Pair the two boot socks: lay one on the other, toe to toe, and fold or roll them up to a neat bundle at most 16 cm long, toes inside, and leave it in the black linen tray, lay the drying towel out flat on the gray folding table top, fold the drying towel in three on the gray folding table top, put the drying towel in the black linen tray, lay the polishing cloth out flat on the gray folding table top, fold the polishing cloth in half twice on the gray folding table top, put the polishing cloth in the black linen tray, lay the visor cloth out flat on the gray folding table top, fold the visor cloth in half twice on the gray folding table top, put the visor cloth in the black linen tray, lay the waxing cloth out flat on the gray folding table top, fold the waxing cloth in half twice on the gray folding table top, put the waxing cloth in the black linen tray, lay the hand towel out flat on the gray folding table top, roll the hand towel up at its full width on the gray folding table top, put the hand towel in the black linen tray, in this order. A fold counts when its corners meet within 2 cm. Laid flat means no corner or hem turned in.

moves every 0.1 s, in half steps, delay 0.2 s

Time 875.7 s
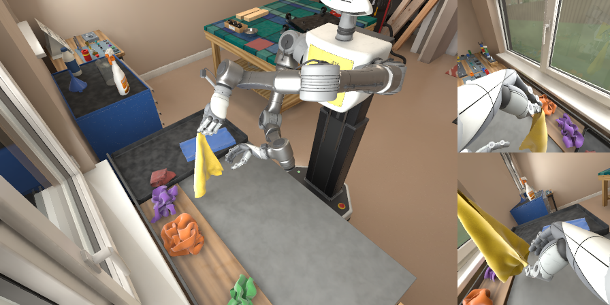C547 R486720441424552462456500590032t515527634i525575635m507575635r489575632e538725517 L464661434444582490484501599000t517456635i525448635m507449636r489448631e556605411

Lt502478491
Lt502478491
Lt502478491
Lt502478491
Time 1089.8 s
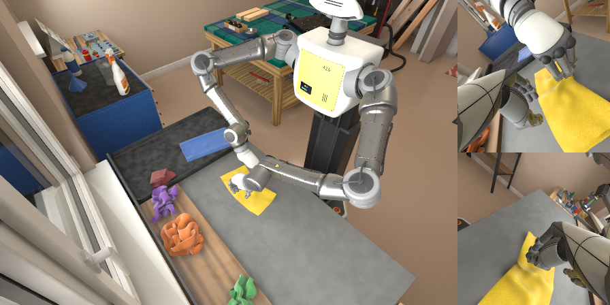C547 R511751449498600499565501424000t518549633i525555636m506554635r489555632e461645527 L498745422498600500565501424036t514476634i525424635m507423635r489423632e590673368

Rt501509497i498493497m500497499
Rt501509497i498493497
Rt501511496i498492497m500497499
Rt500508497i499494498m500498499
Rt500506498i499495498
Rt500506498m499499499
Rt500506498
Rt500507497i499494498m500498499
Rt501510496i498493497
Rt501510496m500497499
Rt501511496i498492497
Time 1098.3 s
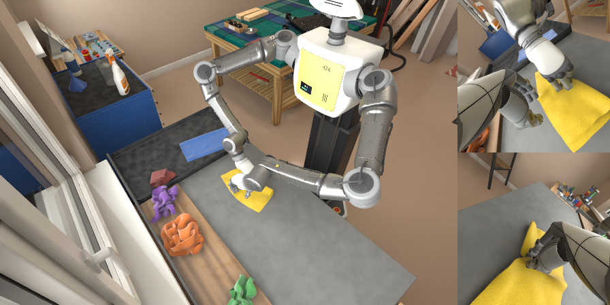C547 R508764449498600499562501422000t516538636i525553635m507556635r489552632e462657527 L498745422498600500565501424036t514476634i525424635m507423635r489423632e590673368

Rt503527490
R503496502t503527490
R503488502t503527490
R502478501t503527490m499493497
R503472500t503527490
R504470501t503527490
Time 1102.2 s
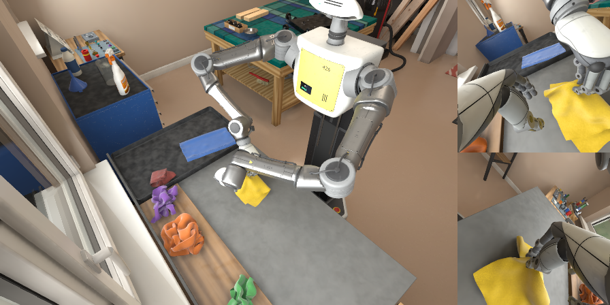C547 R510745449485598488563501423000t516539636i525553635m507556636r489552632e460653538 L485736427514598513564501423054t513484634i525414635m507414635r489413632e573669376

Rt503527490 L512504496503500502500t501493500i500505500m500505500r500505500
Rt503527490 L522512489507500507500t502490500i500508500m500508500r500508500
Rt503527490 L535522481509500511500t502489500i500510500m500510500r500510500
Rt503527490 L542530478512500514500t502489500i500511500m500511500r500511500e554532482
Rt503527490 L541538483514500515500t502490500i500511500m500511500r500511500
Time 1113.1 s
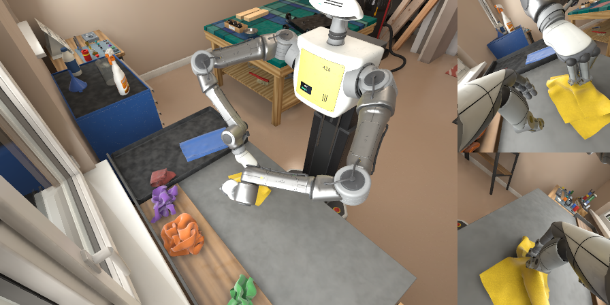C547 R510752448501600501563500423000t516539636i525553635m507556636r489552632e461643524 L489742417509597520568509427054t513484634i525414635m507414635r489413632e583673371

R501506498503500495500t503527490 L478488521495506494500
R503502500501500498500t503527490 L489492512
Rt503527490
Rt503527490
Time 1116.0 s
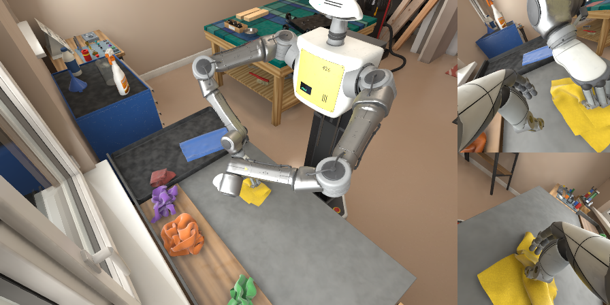C547 R510758448502600502563500422036t514524634i525577635m507577635r489577631e462648522 L483740423517597516564502423054t513484634i525414635m507414635r489413632e570669378

R502444504497504505500 Lt502490500i500509500m500509500r500510500
R501438506497510505500 L504498501499500502500t501494500r500505500
R495442511498518503500 L508498499498500503500t500492498i499505499m500503499r500505500
R486450517499526502500 L514500498495500507500t500502500i500501500m500501500r500502500
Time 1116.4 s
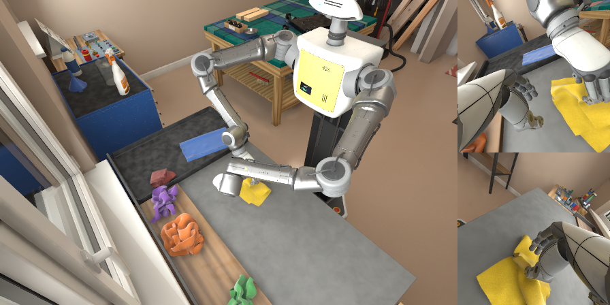C547 R510751448499600500562501422036t514525634i525577635m507577635r489577631e461645526 L483740423517597516564502423043t514478634i525420635m507419635r489420632e570669378

R476456527499532502500 L518502495495500507500t500499500i500503500m500504500r500503500
R469460537500532500500 L522504493494500505500t500498500i500501500m500501500r500502500
R461460541500532500500 L526504491494500505500t501481496i499509498m500505499
R459462545500532500500 L527504492495500507500t500500501i500501500m500501500
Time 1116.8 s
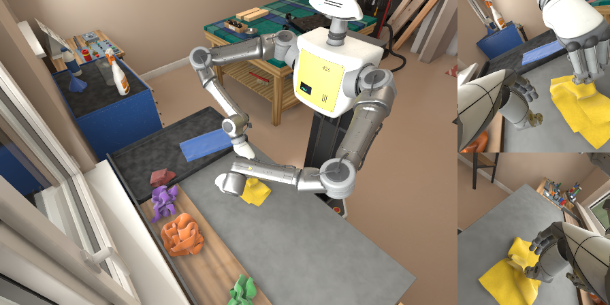C547 R507740451497600499547501412036t514525634i525577635m507577635r489577631e459647541 L485740422513598513564502423035t514475634i525424635m507423635r489424632e573669375

R459466545500532500500 L526504491495500507500t499500500
R462468544500532500500 L525504493495500507500t498508502
R466470542500532500500 L523504494497502505500
R471470538500530500500 L521506498497502505500
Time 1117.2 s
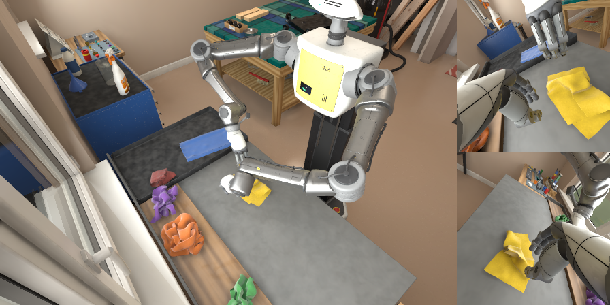C547 R498732460498600500525500403036t514525634i525577635m507577635r489577631e459646559 L490742420509599509564501423026t515469633i524428635m507426635r489426632e579668372

R474470533500530500500 L518506498497502505500
R475470529502532501500e509488536 L517504500498502503500
R475470529502532501500 L517504500498502503500
R475472529502532501500 L517506500497502505500
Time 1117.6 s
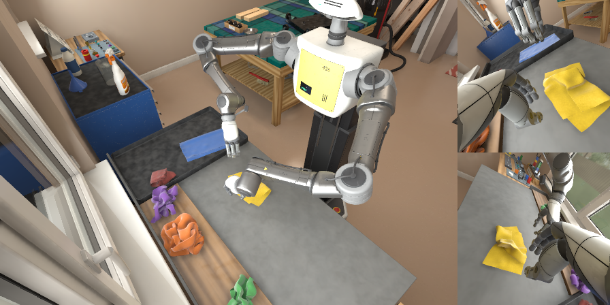C547 R491726468498600500503500400036t514525634i525577635m507577635r489577631e462645572 L494743419505600506563502422029t515472634i525427635m507426635r489426632e584669369

R476474527500532500500 L518508498497502505500
R476474527500532500500 L517504500498502503500
R479476527500530500500 L518506503498502503500
R480476525502530501500 L518508503498502503500
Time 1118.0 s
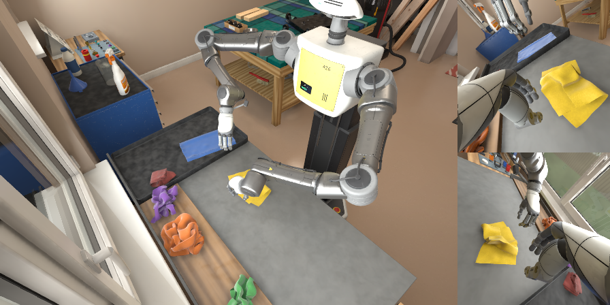C547 R485720474498600501479501402036t514525634i525577635m507577635r489577631e464643579 L497744419502600504562502421029t515472634i525427635m507426635r489426632e587669368

R481478523502532501500 L518508503498504503500
R481480523500532503500e505490511 L517508504497504505500
R486486520499524502500 L514506505e505500496
R491490513500518500500 L510504502
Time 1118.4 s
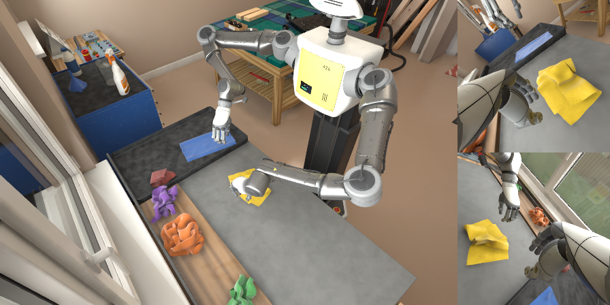C547 R480715479499600502457501410036t514525634i525577635m507577635r489577631e466641585 L500746419500600502560502420029t515472634i525427635m507426635r489426632e590670367

L506498502499500502500
hold
R503498500502500501500
L503500500
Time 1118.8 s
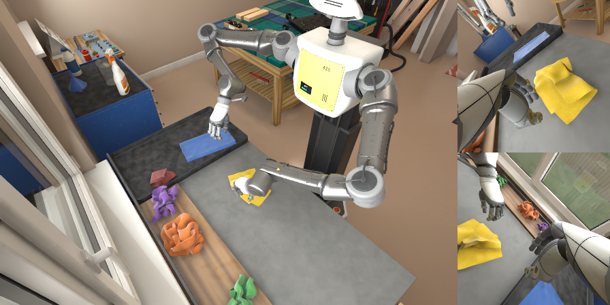C547 R478713482499600501444500417036t514525634i525577635m507577635r489577631e467640587 L502747420498600501559502420029t515472634i525427635m507426635r489426632e591670367

hold
hold
hold
R503498500
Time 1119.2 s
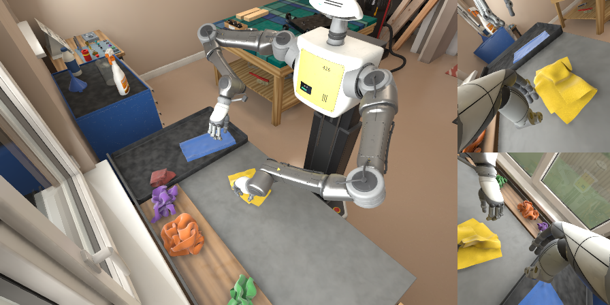C547 R478713482498600502444501417036t514525634i525577635m507577635r489577631e467639586 L502747419498600501559502420029t515472634i525427635m507426635r489426632e591670367

R504498498
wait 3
L504502508
L507506517500498500500
L509514526
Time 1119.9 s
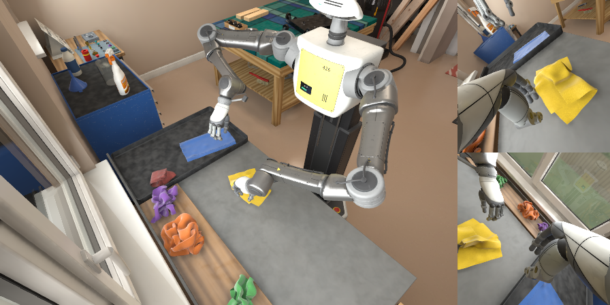C547 R478713482498600502444501417036t514525634i525577635m507577635r489577631e467640586 L502747419498600501559502420029t515472634i525427635m507426635r489426632e591670367

L508520527500496500500
L508524527
L510528521500496500500
L508532513
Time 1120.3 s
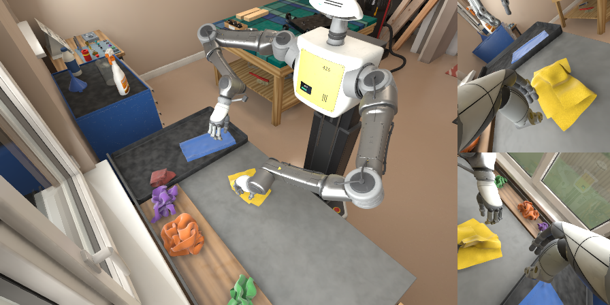C547 R478713482498600502444501417036t514525634i525577635m507577635r489577631e467640586 L503750424498600501561501421029t515472634i525427635m507426635r489426632e591673368

L507534507
L504530505
L502522501
L502510501
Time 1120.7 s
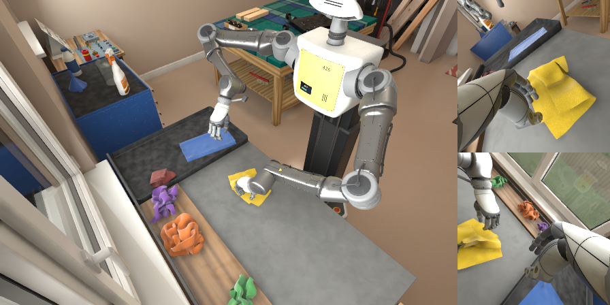C547 R478713482498600502444501417036t514525634i525577635m507577635r489577631e467640586 L504757427499600501562501422029t515472634i525427635m507426635r489426632e591678370

hold
hold
hold
hold
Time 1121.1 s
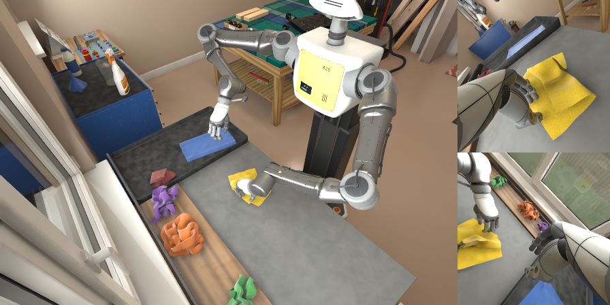C547 R478713482498600502444501417036t514525634i525577635m507577635r489577631e467640586 L504760428498600501562501422029t515472634i525427635m507426635r489426632e591680371

hold
L503498500
hold
L503498500
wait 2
L503500500
L503502500
L503504500
L502504501
L502504501
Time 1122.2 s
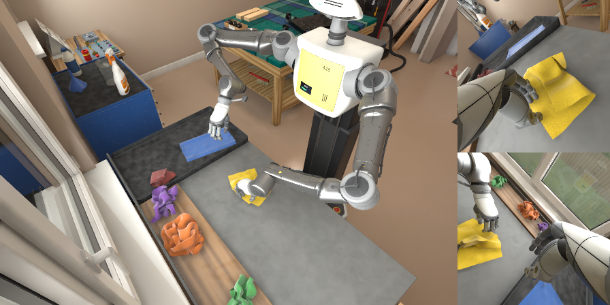C547 R478713482498600502444501417036t514525634i525577635m507577635r489577631e467640586 L504761427498600500562501422029t515472634i525427635m507426635r489426632e591680371

L502504501
L504504501
Li500500501
hold
